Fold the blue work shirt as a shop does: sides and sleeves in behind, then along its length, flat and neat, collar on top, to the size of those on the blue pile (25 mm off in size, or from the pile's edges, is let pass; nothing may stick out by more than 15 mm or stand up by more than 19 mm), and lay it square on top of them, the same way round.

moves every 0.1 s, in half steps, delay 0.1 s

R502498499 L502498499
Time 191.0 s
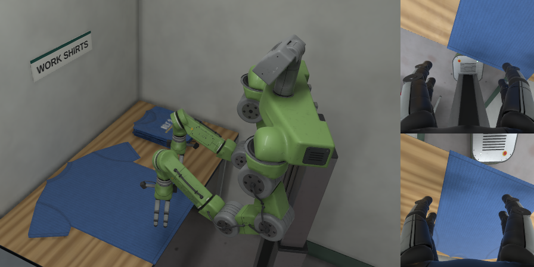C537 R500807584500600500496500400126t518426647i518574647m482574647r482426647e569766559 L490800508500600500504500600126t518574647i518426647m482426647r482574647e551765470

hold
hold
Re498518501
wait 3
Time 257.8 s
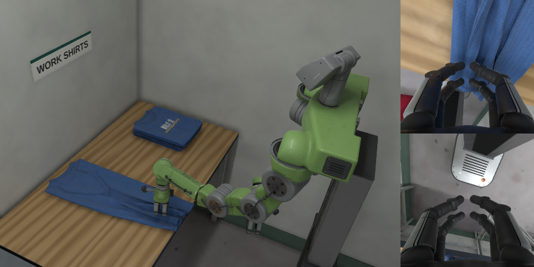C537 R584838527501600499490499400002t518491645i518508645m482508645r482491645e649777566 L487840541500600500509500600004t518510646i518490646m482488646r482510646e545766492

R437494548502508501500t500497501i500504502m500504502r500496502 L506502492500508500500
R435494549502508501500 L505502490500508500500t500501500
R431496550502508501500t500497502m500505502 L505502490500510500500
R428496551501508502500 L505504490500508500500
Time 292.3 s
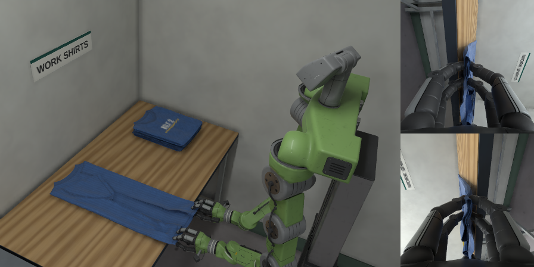C537 R526849559410519538518598492000t518495648i518510648m482506648r482490647e637786556 L507848515410519538482402508000t519506648i518490648m482490647r482506648e594785442

R515468495495500489500 L515468493497500489500
R515466493496500487500 L517466495496500487500
R515464493495500485500 L517464495493500485500
R515462493493500485500 L515462493493500485500r500456465
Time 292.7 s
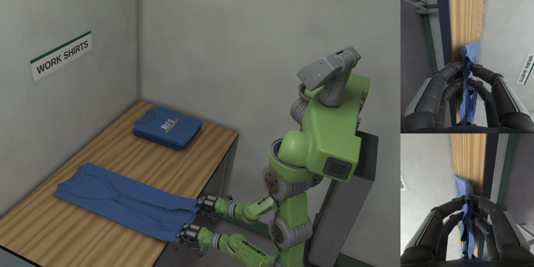C537 R529842558412530537528595489000t518495648i518510648m482506648r482491647e645783560 L511841514412530537472405512000t519506648i518490648m482490647r482506648e598782433

R515460493493500485500 L515460493493500485500
R515458493493500485500 L515458493493500485500
R515458495493500485500t500533477 L513458494493500485500
R513456496493500483500 L511456495493500483500
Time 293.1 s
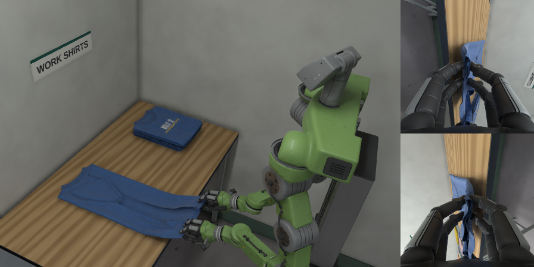C537 R533833557416542535539591484000t518495648i518510648m482506648r482491647e651779563 L514833512416542535461409517000t519506648i518490648m482489647r482506648e600778427

R511454497493500483500 L511454497493500483500
R509454495493500483500 L511454497493500483500
R507454496493500483500 L508454498493500483500
R506452498493500485500 L506452498493500485500
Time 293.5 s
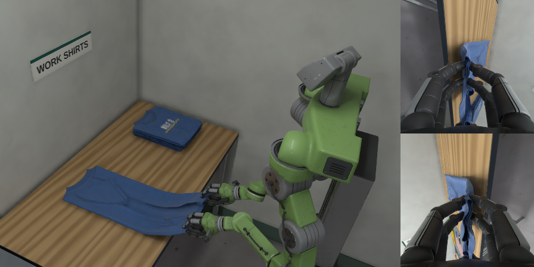C537 R535823555422554532550584479000t518495648i518510648m482506648r482491647e654776564 L517823511423554533450416521000t519506648i518490648m482489647r482506647e603775425

R506452498495500485500 L505452496493500485500
R506452498495500485500 L505452496493500485500
R506452498493502485500 L506452498493500485500e500502515
R506454498493502485500 L506454498493500485500
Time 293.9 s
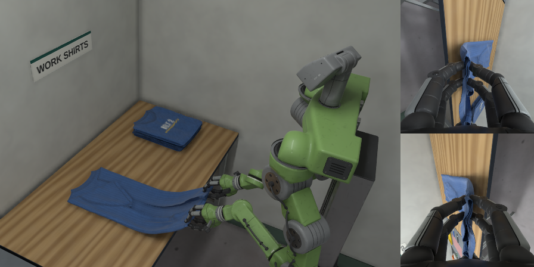C537 R537813555429564530559577475000t518495647i518511648m482506648r482491647e654775562 L518812511429564530441423525000t519506648i518490648m482489647r482506647e604774427

R503454497493500485500 L504456499493500485500
R503454497493500485500 L504456499494500487500
R502456499496500487500 L504456499494500487500t500466477r500457466
R502458499497500489500e473506485 L502458499494500487500
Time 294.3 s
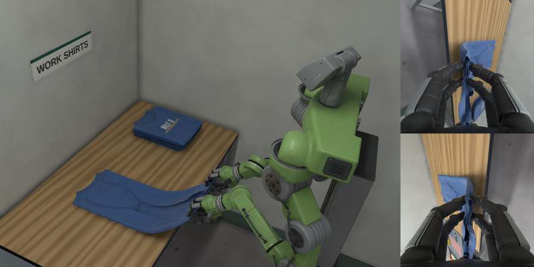C537 R538803554436572527567569472000t518495647i518511648m482506648r482491647e650774559 L519803510436572527434431529000t519505648i518490648m482489648r482505647e603774432

R502460499495500489500 L502460499495500489500
R500464500495500489500 L502464499495500491500
R500466500497500489500 L500466500497498490500
R501468502497502490500 L499470498497498490500
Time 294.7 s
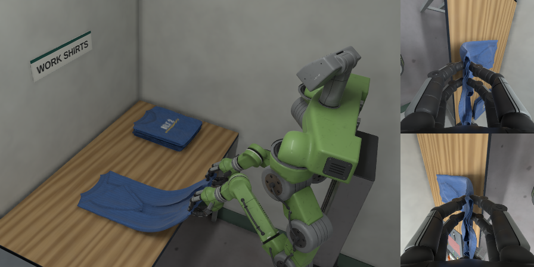C537 R538795554442578524572562470000t518495647i518511648m482507648r482491647e644774556 L520795510442578525428437530000t519505648i518490648m482489648r482505647e600773437

R500472500498502492500 L500472500495500491500
R500476500498500492500 L500474500496500493500
R500478500498500494500 L500478500498500494500
R502488499499500496500 L502488499499500496500
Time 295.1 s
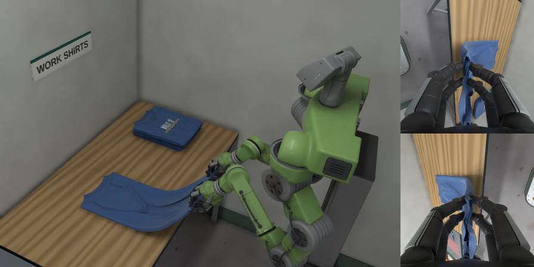C537 R538789554446581523575558468000t518495647i518511648m482507648r482491647e639773554 L520790510447581523425442532000t519505648i518490648m482489648r482505647e597772442

R502496499
hold
hold
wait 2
B505500500
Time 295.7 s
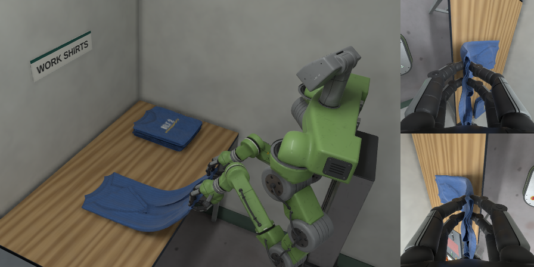C537 R538789554447582522575557468000t518495647i518511648m482507648r482491647e638773554 L520789510447582523425442532000t519505648i518490648m482489648r482505647e597772443

B513500500
B521499500
B530499499
B538499499
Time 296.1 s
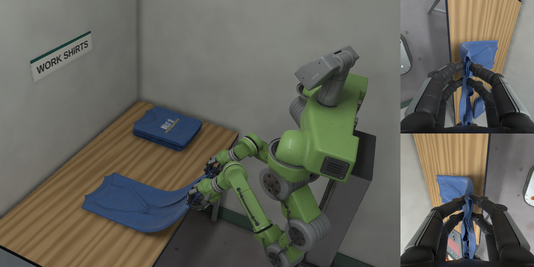C537 R533789556447582523575558468000t518495647i518511648m482507648r482491647e630773557 L515789512447581523425442532000t519505648i518490648m482489648r482505647e589772446

B545499499
B550499499
B554499499
B557499500
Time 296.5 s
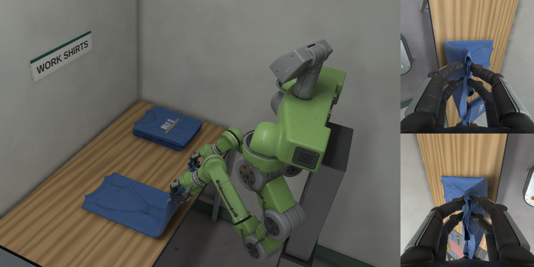C537 R513789566447582523575558468000t518495647i518511648m482507648r482491647e611773566 L495789522447582523425442532000t519505648i518490648m482489648r482505647e569772455

B559498499
B559498499
B558499499
B556499499
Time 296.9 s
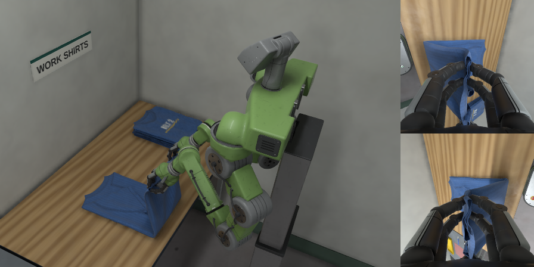C537 R490789576447582523575557468000t518495647i518511648m482507648r482491647e587773576 L471789532447582523425442532000t519505648i518490648m482489648r482505647e545772465

B553498499
B547499499
B540499500
B533499500
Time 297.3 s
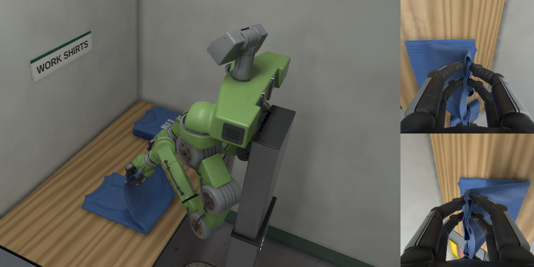C537 R469789586447582523575557468000t518495647i518511648m482507648r482491647e568773585 L450789542447582523425443533000t519505648i518490648m482489648r482505647e525772474

B525499500
B517500499
B508500499
hold
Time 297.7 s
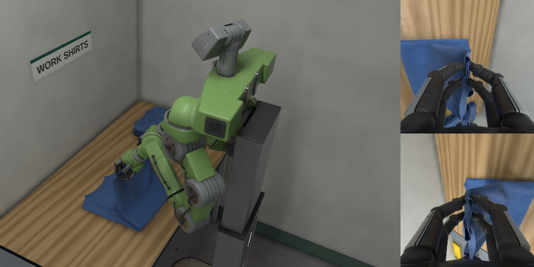C537 R460789590447582523575557468000t518495647i518511648m482507648r482491647e561773589 L441789546447582523425443533000t519505648i518490648m482489648r482505647e518772477

hold
R496502501499500498500 L496502501499500498500
R485510505499500496500 L485510505499500496500
R477514507496500495500 L477514507496500495500
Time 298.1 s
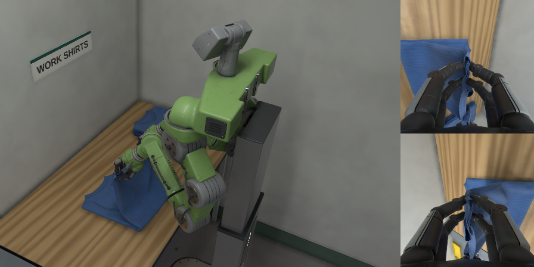C537 R460789590448582523576557468000t518496647i518511648m482507648r482491647e559773588 L441790546448582523425443533000t519505648i518490648m482489648r482505647e517773480

R475516507496500493500 L473516508496500493500
R473516508498500492500 L473518508498500492500
R475518507498500492500 L475518507498500492500
R475520507495500491500r500542469 L475520506495498491500
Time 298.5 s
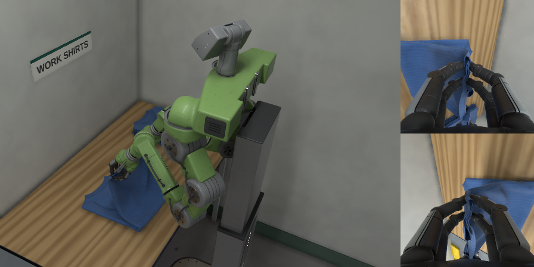C537 R454794592453586521579552466000t518496647i518511648m482507648r482492647e552774586 L436794548453586521422448534000t518505648i518490648m482489648r482505647e513774486

R473522508495500491500 L473522506495498491500
R469524509495498491500 L471524509497500490500
R468528512495498491500 L470528511497500489500
R468530512495500489500 L470530511495500489500
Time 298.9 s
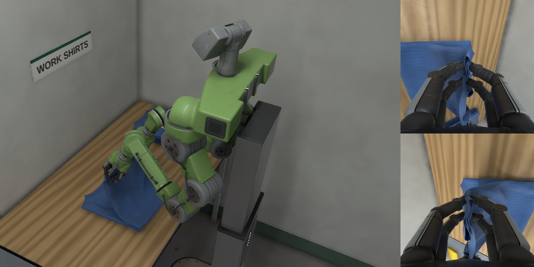C537 R448799594459590517582545465000t518496647i518511648m482507648r482492646e543775585 L429799550459589518418455535000t518505648i518490648m482489648r482505647e507774493

R470532511497500489500 L468532512495500489500
R472534511497500489500 L470534511495500489500
R472536512494500487500 L472536511494498487500
R472538512494500487500i500454466 L472538512494500487500
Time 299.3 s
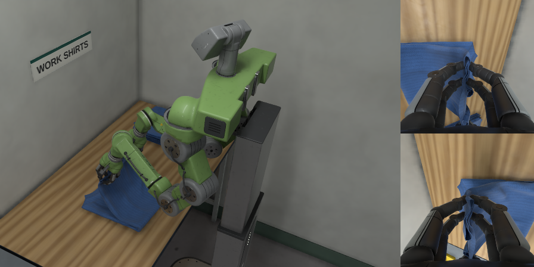C537 R441807596468594514586535464000t518496647i518511648m482507648r482492646e532775585 L422807552468594514414465537000t518505648i518489648m482489648r482505647e498774499

R472540511494500487500 L472540512496500487500
R472542512494500487500 L472542511496500487500
R474542512494500487500 L474542510494500487500
R476544511494500487500 L476542509494500487500
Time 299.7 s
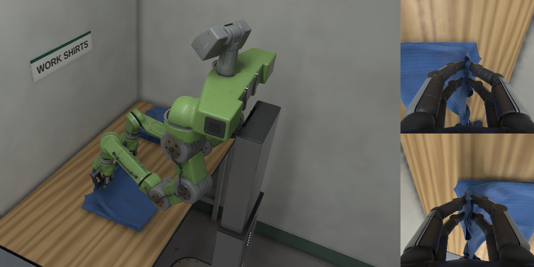C537 R434817599478597510589524462000t518496647i518511648m482507648r482492646e522774587 L416817555478597509411476538000t518505648i518489648m482489648r482505647e489774505

R478542509495500489500 L478542509495500489500
R480542508495500489500 L480542510497500489500
R483542507495500489500 L483542507497500489500
R485540507497500490500 L485540507495500491500r500458467
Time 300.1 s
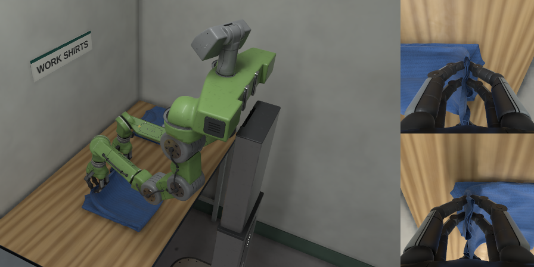C537 R429827601488599505591513461000t518496647i518512648m482507648r482492646e513773589 L411827557488599505409487539000t518505648i518489648m482489648r482505646e481773511

R485538507497500490500 L485538507495500491500
R487536506496500493500 L487536506498500492500
R489534505496500493500 L489536505498500492500
R491532505496500493500 L490534503498500492500
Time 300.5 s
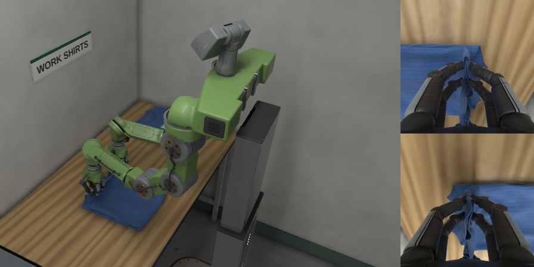C537 R426836602495600502592505461000t518496647i518512649m482507649r482492646e505771590 L408836559495600502408495539000t518505648i518489648m482489648r482505646e474772515

R492530502496500493500 L492530502498500492500
R493528504498500494500 L494528502498500494500
R494526502499500496500 L495524504499500496500
R498522501499500496500 L496520501497500497500
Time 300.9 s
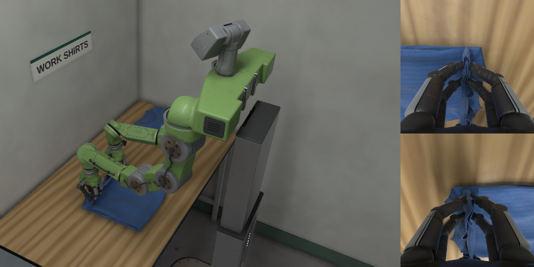C537 R424843603501600500592499461000t518496647i518512649m482507649r482492646e499770592 L406843559501600500408501539000t518505648i518489648m482489648r482504646e469770517

R498516501499500496500 L498516501497500497500
R500508500
L502502499
hold
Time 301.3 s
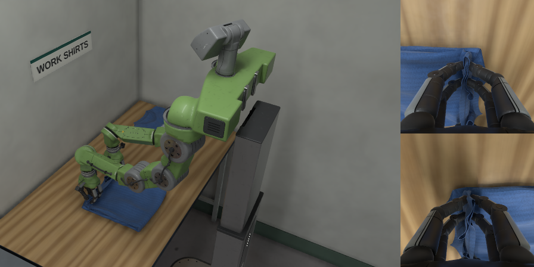C537 R423846604503600499592497461000t518496647i518512649m482507649r482492646e497769592 L405846560503600498408503539000t518505648i518489648m482489648r482504646e467769519

R502496499
hold
hold
hold
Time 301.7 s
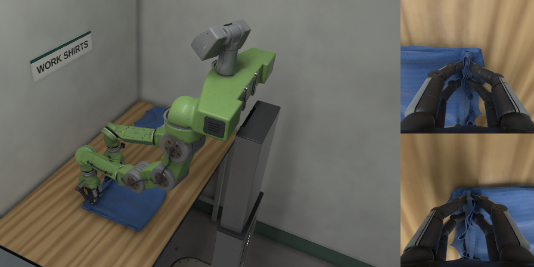C537 R423846604503600499592497461000t518496647i518512649m482507649r482492646e497769592 L405846560503600498408503539000t518505648i518489648m482489648r482504646e467769519

R500504500t500529481i500456468m500457467r500539473 L500504500t500469479i500545467m500543469r500460470
R497508503498500499500t500515490i500471482m500473482r500524486 L498508501501500498500t500484489i500529482m500528483r500477485
R495506504t500493498i500497495m500500495r500499498 L494504502t500506497i500503495m500503495r500503497
R492500502501500502500t500482500i500510498m500514498r500486501 L492502502500500500500t500517499i500489498m500490498r500518500
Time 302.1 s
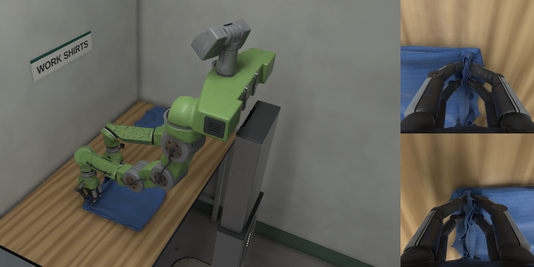C537 R422847604503600498592496461000t518495646i518511648m482509648r482492645e495768593 L404848560504600499408504539001t518507646i518490647m482488647r482505646e465769520

R491500505t501480501i500513499m500516498r500483501 L489498505501500502500t500518500i500486499m500488499r500520501
R487498506501500502500t501483502i500514501m500517500r500482502 L489498505501500504500t500516501i500485501m500486501r500520502
R485496507t500495500i500506500m500507500r500493500 L487498506t500505501i500493501m500494501r500508501
R485498507501500504500i500501500m500501500r500499500 L483498507t500499500i500499500r500501500
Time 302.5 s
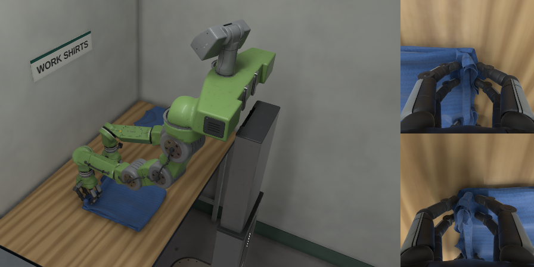C537 R419847605502600499592497461033t519475647i518524646m482525646r482475647e492766594 L401848561502600499408502539033t518525646i518476646m482476646r482526647e463767521

R485498507t500503500 L483498507501500504500t500496499i500506499m500506499r500493499
R485496507501500504500t500505499i500493498m500494499r500508498 L485498507t500490496i500516495m500515495r500484495
R489494505t500511497i500483495m500485496r500516495 L487492506503500503500t500486495i500522492m500522492r500477492
R491490505501500504500t500514495i500479493m500480493r500521493 L490488503503500503500t500490497i500514495m500514495r500485495
